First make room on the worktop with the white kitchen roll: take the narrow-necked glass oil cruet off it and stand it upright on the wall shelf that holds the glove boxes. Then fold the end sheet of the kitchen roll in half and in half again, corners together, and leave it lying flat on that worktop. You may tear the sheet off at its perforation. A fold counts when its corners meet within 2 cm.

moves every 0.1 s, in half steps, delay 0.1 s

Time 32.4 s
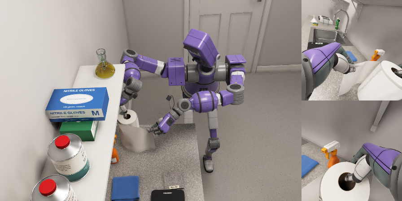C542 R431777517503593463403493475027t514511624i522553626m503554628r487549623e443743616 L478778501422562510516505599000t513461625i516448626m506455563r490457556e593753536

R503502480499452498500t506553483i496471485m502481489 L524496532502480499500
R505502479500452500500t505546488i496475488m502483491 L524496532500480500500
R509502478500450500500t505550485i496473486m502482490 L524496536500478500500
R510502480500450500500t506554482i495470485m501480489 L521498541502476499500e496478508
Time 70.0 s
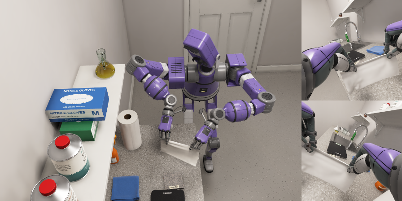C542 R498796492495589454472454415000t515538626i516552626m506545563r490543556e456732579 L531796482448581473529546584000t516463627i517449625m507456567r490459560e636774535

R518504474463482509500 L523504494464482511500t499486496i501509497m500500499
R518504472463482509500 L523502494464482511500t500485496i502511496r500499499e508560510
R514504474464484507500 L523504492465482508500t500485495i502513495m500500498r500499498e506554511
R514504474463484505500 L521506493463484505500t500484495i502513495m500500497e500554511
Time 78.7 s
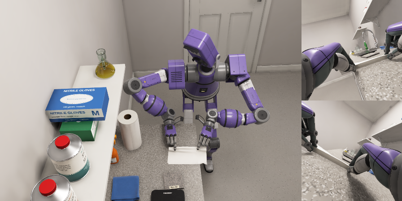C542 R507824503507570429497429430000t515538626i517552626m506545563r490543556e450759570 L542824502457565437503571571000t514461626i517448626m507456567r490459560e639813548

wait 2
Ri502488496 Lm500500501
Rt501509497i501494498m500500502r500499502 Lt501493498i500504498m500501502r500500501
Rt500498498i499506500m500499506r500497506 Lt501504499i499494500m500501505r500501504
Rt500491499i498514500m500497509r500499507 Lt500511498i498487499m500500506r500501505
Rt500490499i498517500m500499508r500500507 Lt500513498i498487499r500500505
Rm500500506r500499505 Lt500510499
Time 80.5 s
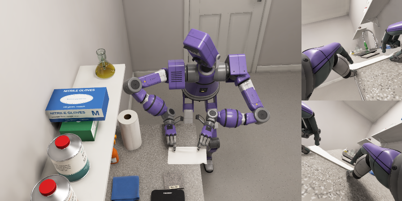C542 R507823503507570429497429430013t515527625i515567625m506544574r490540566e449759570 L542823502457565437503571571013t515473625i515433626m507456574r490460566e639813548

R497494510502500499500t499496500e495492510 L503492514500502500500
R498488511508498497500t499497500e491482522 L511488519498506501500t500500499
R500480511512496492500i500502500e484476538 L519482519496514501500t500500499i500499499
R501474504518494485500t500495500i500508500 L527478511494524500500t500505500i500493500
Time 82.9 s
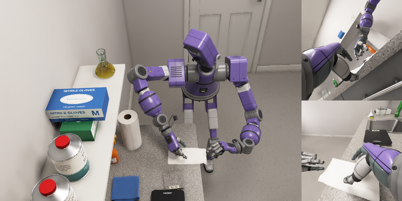C542 R521817491561579499498500400044t515506625i515587626m506544574r490540566e460737568 L558826491417544467547588499032t515486625i515421625m507456574r490460566e639834570

hold
R501506502 L498504501
R501512502 L494506500500502500500
R501522504500504500500 L485510501500504500500
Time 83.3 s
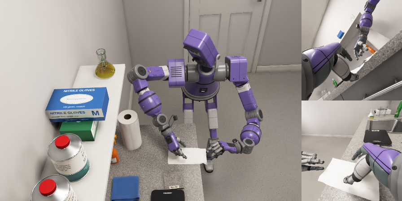C542 R521817492561579499498500400044t515506625i515587626m506544574r490540566e459738568 L558827491417545467548588499032t515486625i515421625m507456574r490460566e639835570

R499530504 L479510501500506500500
R502532506500504500500 L475510501
R501528504500504500500 L473506501500502500500
R501524502 L475502501
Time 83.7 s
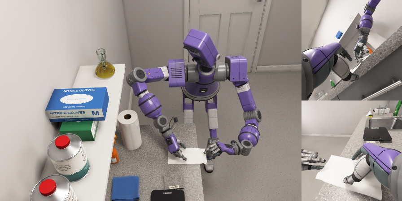C542 R521823492561579497495500400044t515506625i515587626m506544574r490540566e457744567 L553829492416544470547588497032t515486625i515421625m507456574r490460566e635835568

R500518500 L479500501
R500510500 L485500501
R500506500 L492500501
Ri500497500
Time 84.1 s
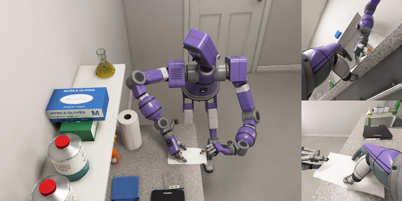C542 R521826493561579497494500400044t515506625i515587626m506544574r490540566e456746566 L549829492416544470547588497032t515486625i515421625m507456574r490460566e634835568

Rt499505500i500493500m500500498r500501498 L498500501
Rt499508500i500490500m500500497r500500497
Rt499509500i500490500m500500497r500500497 L500500500
Rt499508499i500493499m500500497r500500497
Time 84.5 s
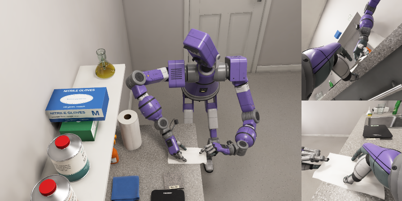C542 R521826492561579497494500400038t516510625i516580626m506544572r490540564e456746566 L549829492416544470547588497032t515486625i515421625m507456574r490460566e634835568

Rm500500497r500500497
Rt499504499i500497499m500500497r500500497
Rt499503500i500498500m500500497r500501498
Rt499502500m500500499r500501500 Lt500494500i500505500
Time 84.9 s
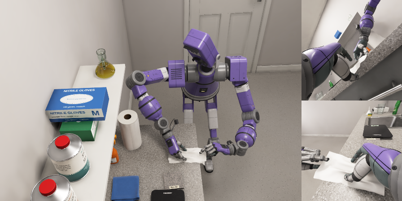C542 R521826492561579497494500400030t517515624i516575625m506544568r490541560e456746566 L549829492416544470547588497032t515486625i515421625m507456574r490460566e634835568

Rm500500502r500500502
Rr500500503 Lt500494500i500505500
Rm500500503 Lt500495500i500505500
Rr500500502 Lt500496500i500505500
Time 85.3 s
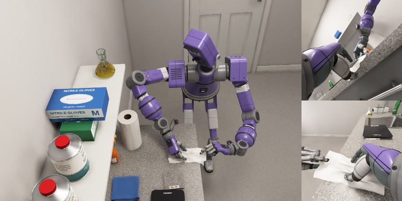C542 R521826492561579497494500400029t517516624i516574625m506544570r490541562e456746566 L549829492416544470547588497023t515479625i515427625m507456574r490460566e634835568

Ri499500500m500499502 Lt500496500i500505500
Rr500500502 Lt500495500i500505500
Lt500495500i500505500
Rm500500501 Lt500495500i500505500
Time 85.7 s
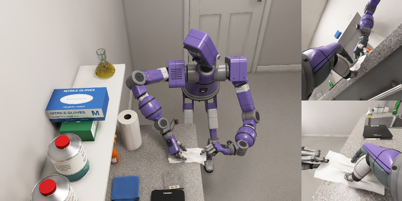C542 R521826492561579497494500400028t516516624i515575625m506543572r490541564e456746566 L549829492416544470547588497014t515474625i515433625m507456574r490460566e634835568

Lt500495500i500505500
Lt500495500i500505500
Rt499500500 Lt500495500i500505500
Lt500495500i501506500
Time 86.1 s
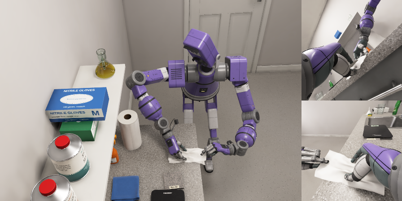C542 R521826492561579497495500400028t516516624i515575625m506543572r490541564e456746566 L549829492416544470547588497006t515468625i515439626m507456574r490460566e634835568

Lt500495500i501506500
Rr500499500 Lt500495500i501506500
Lt500494500i501506500
Lt500494500i501506500
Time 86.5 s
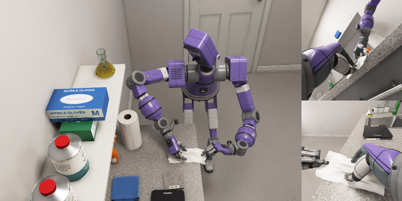C542 R521826492561579497494500400028t516516624i515575625m506543572r490540565e456746566 L549829492416544470547588497000t515462625i517445626m507456574r490460566e634835568

Lt500494500i501506499
Lt500493499i501507498
Lt500493499i500503499
Lt500492497i500508497
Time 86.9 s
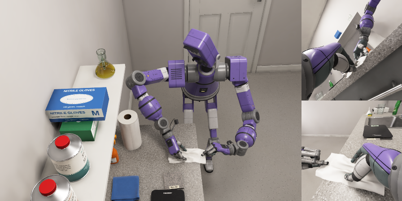C542 R521826492561579497494500400028t516516624i515575625m506543572r490540564e456746566 L549829492416544470547588497000t515460626i517446626m507456574r490460566e634835568

Lt501488496i502512496m500500497r500500497
Lt501486495i502514495
Lm500500497r500500497
Lm500500497r500500497
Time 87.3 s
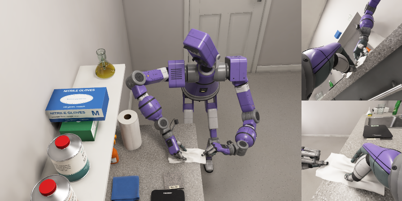C542 R521826492561579497494500400028t516516624i515575625m506543572r490540564e456746566 L549829492416544470547588497000t515461626i516448626m507456571r490460563e634835568

Lm500500497
Lm500500497r500500497
Lm500500497r500499497
Lm500500497
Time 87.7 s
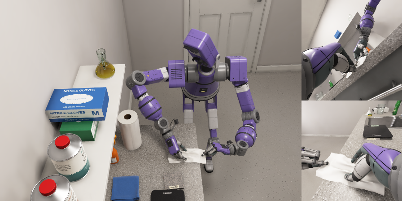C542 R521826492561579497494500400028t516516624i515575625m506543572r490540564e456746566 L549829492416544470547588497000t515461626i516448626m507456567r490460560e634835568

Lm500500497r500499497
Ri500501500m500500501 Lm500500497
Rt499496500i500506501r500500501 Lr500499498
Rt499492500i500511500m500500502 Lm500499498
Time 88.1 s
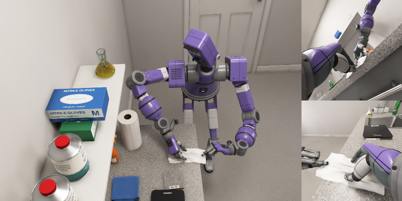C542 R521826492561579497494500400029t516516624i516575625m506543573r490540565e456746566 L549829492416544470547588497000t515461626i516448626m507456564r490458557e634835568

Rt499490500i500513500r500500501 Lr500499499
Rt498491500i499512500r500500501 Lr500499499
Rt498493500i499508500
Rt498495500i499505500
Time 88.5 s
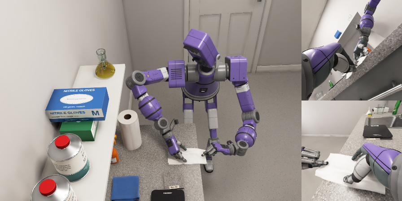C542 R521826492561579497494500400045t516506625i515588626m506543574r490540566e456746566 L549829492416544470547588497000t515461626i516448626m507455563r490457555e634835568

hold
Rt498501500i499500500
Rt499513500i500488500m500500498r500500498
Rt500526498i501475499m500500497r500500497
Rt502537493i503464494m500500497
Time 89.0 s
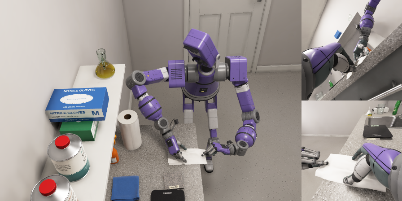C542 R521826492561579497494500400032t516514625i516580626m506543573r490540564e456746566 L549829492416544470547588497000t515461626i516448626m507455563r490457555e634835568

Rt501529493m500500497r500500497
Rt500515496i501487496m500500497r500500497
Rt499497502i499504502m500500497
Rt498490504i498510504m500500497r500500497
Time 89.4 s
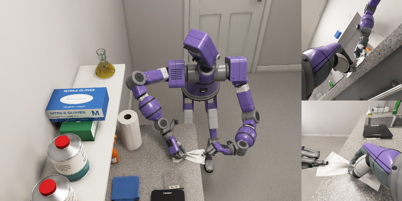C542 R521827493561579497494500400000t517539620i517557622m506543569r490540561e456746566 L549829492416544470547588497000t515461626i516448626m507455563r490457555e634835568

Rt498492503i498508503m500500497r500501498
Rt499496502i499504501m500501498
Rt499499501i499500500m500501500r500501500
Rm500500501r500501501
Rm500500502r500500502
